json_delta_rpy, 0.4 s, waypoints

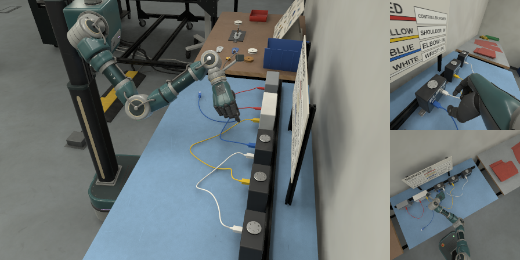R 650 -327 171, 46 -4 -89, 1 -100 5, 13, tips 15 27 124, 15 67 125, 7 44 74, -10 40 66, -22 39 59. Base. Camera 607 -1250 845, -10 77 -63, 99 10 -3

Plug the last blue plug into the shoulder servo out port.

{"arm": {"position": {"x": 0.4, "y": -0.4, "z": -0.6}, "rotation": {"roll": 0.0, "pitch": 0.1, "yaw": 0.0}, "grip": 0.13, "thumb": {"thumb_x": -0.3, "thumb_y": 0.8, "thumb_z": -0.7}, "index": {"index_x": -0.2, "index_y": 0.1, "index_z": -0.1}, "middle": {"middle_x": 0.0, "middle_y": 0.1, "middle_z": 0.2}, "ring": {"ring_x": -0.1, "ring_y": 0.4, "ring_z": -0.5}, "little": {"little_x": 0.1, "little_y": 0.2, "little_z": 0.3}}, "base": {"forward": -84.1, "left": -56.1, "turn_left": 12.0}}
